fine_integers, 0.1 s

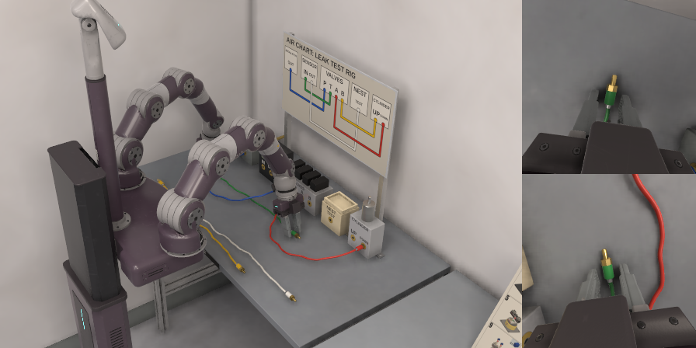R 502 -115 15, 1 -26 -97, -100 -4 0, 32. L 485 416 15, -1 26 -96, 100 4 1, 32. Base. Camera -612 -1555 1438, 47 69 -55, 83 -56 0
50229,-11537,1528,21221,-20437,2857,3185,48539,41552,1537,-20312,-21256,-2776,3202,0,0,0

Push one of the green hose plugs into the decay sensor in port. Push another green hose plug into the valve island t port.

50249,-11531,1358,21218,-20434,2857,0,48536,41559,1523,-20321,-21252,-2786,0,-9,2,1
